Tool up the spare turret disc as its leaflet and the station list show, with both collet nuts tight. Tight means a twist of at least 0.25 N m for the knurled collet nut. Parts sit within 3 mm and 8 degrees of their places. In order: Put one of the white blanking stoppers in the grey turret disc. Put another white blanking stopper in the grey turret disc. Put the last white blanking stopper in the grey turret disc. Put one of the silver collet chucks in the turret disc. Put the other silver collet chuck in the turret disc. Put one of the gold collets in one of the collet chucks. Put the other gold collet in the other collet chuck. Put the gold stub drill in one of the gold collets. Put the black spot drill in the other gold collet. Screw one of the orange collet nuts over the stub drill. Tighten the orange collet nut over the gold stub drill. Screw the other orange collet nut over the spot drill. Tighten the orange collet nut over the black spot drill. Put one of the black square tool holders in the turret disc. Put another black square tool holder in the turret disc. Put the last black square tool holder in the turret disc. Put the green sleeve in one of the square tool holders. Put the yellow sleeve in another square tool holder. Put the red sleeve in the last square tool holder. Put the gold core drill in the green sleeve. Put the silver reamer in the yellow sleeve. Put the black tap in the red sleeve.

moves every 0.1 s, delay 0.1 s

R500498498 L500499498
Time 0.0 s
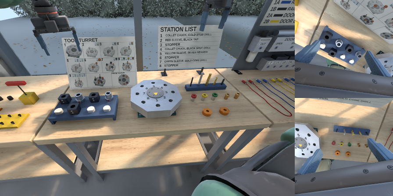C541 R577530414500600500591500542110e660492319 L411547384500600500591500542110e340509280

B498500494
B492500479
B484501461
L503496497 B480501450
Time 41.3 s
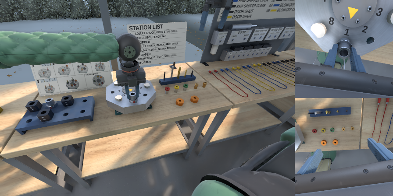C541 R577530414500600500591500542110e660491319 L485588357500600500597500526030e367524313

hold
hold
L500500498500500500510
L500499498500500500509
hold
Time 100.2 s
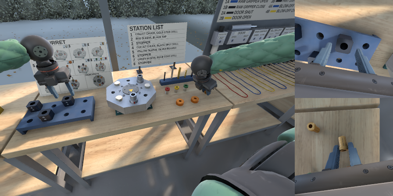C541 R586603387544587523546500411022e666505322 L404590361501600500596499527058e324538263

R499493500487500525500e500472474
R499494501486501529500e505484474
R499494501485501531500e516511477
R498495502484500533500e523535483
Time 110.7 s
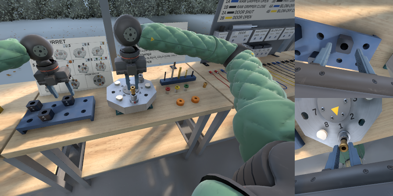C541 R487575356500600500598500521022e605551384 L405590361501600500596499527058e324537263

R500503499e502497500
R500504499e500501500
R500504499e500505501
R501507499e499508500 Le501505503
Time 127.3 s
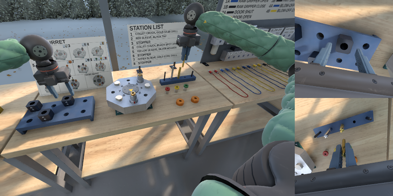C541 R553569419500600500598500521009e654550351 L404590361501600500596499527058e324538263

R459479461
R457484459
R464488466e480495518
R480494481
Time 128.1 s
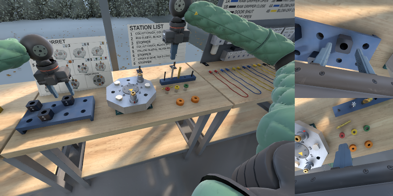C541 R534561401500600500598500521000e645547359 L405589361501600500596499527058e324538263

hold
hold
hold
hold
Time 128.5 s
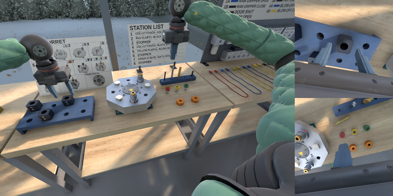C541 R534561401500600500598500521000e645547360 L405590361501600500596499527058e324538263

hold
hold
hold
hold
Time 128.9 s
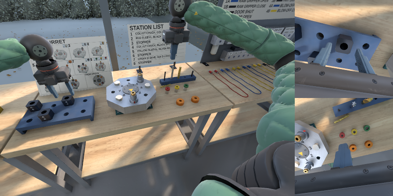C541 R534561401500600500598500521000e645547360 L405590361501600500596499527058e324538263

R499498499500502500518
R498500499499510500500
R498502499499521500500
R497503500498531500500
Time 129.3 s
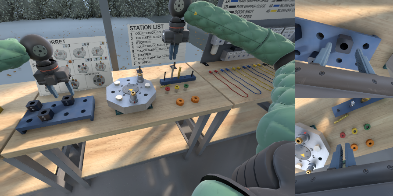C541 R533561401500600499599500512017e645547360 L405590361501600500596499527058e324538263

R496504500498537500500
R496504500498540501500
R496505500498541501500e497499502
R496504501498542502500
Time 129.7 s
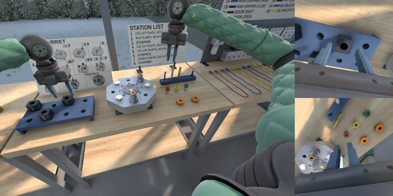C541 R532564401498600497592500461018e645548360 L405590361501600500596499527058e324538263

R495504501498541502500
R495505501498541502500
R495505501498541502500
R495505501499541503500
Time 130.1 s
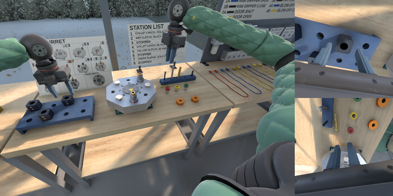C541 R530566403494600496555500416018e645547359 L405589361501600500596499527058e324538263

R495505501499541503500e501501499
R496505502500541503500e500498499
R496505502500541503500
R496506502501541503500
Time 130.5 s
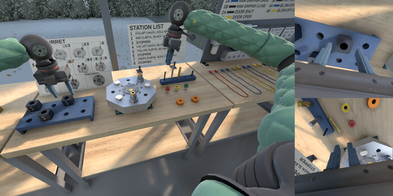C541 R528569404488599500499500400018e647547358 L405589361501600500596499527058e324537263

R496505502501540503500
R496506503501541502500
R496506503501541502500
R496506503502540502500e496499504
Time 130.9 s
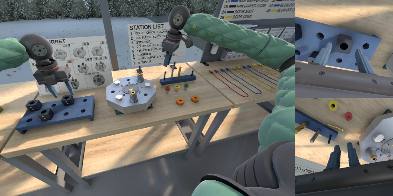C541 R527572405487599508445500416018e648548357 L405589361501600500596499527058e324537263

R497506503503541502500
R498506502503541501500
R498507501502541501500
R498507502503541501500
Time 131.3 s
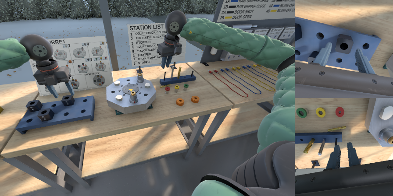C541 R526575407493598518408500460018e647548358 L405589361501600500596499527058e324538263

R498507503503541500500
R498508502503541500500e483499514
R498508501503540500500
R499508500503540499500
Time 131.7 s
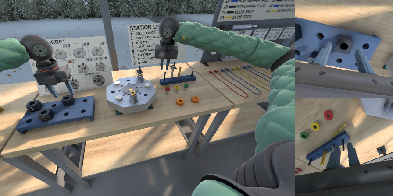C541 R526580408504597523402500518018e643549361 L405590361501600500596499527058e324538263

R499510500502540498500
R499511500502541498500
R499513500502541498500
R499517499502537498500e482498513 Le501503503
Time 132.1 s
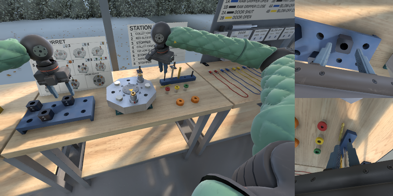C541 R525584409518596519427500569018e637550367 L405590361501600500596499527058e324538263

R499522499502532498500e485493511 Le502503504
R499525499501521499500e490499507
R499527498e492507505
R500523498
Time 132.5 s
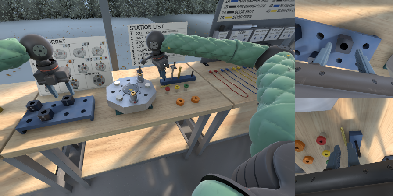C541 R525594409526596512458500591018e633549370 L405589361501600500596499527058e324537263

R500516499
R500508499501500500500
hold
hold
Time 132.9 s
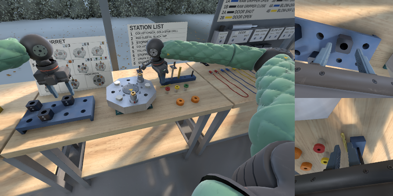C541 R525600409526596513458500591018e633551369 L405589361501600500596499527058e324537263

hold
R499504499
R500509499
R500515499
R500517499500499500500
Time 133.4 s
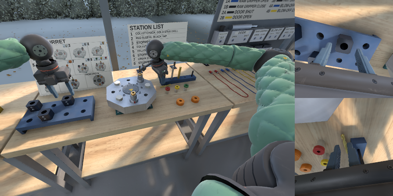C541 R525603409526596513458500591018e633552370 L405589361501600500596499527058e324537263

R499517499
R500514498
R500508498
R499502499
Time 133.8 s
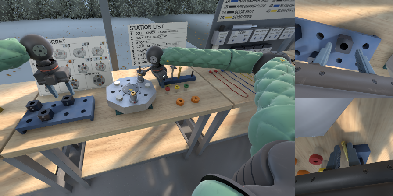C541 R525610409526596513457500590018e633555369 L405589361501600500596499527058e324537263

R499499499
R499499499500500500482
hold
hold
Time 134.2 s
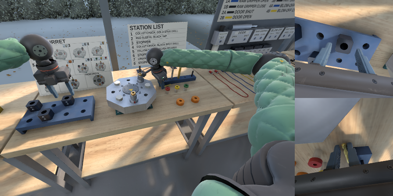C541 R525611409526596513457500590015e633555369 L405589361501600500596499527058e324537263

hold
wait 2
R500494499
R500488498500501501500
R499480495497501507500
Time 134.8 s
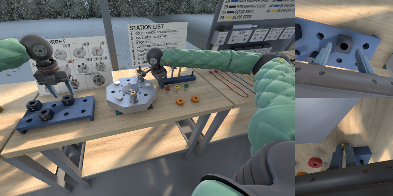C541 R525611409526596512457500590009e633555369 L405589361501600500596499527058e324537263

R498473491494501514500
R497460488491501520500
R496449486489501524500e524491482
R494444483489501525500e522491481
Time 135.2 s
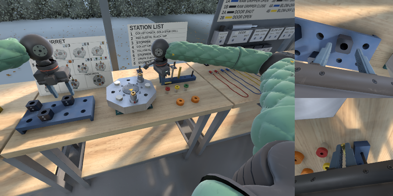C541 R524601406510599505458500591009e639553365 L405589360501600500596499527058e324537263

R492443480489501526500e521492481
R486447474489501525500
R481449468488502526500
R475458461488501526500
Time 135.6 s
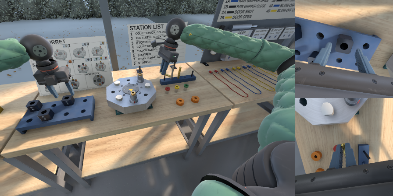C541 R521579399476596490460499592009e649550356 L405589361501600500596499527058e324538263

R472464457489501526500
R468468454489501526500
R467471453489501527500
R465476453489501527500
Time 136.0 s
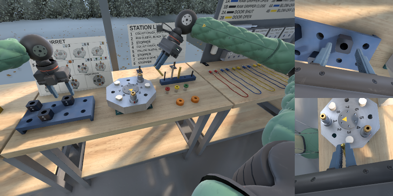C541 R510564382444579477462500592009e655551350 L405590361501600500596499527058e324538263

R463481455489502526500
R460491458490502526500
R461502464491501524500e498513503
R467509473492501520500
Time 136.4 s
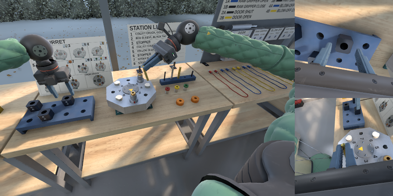C541 R496557365420551469464500593009e658554347 L405589361501600500596499527058e324538263

R477511483494501514500
R487512490497500508500
R495509495
R499505498
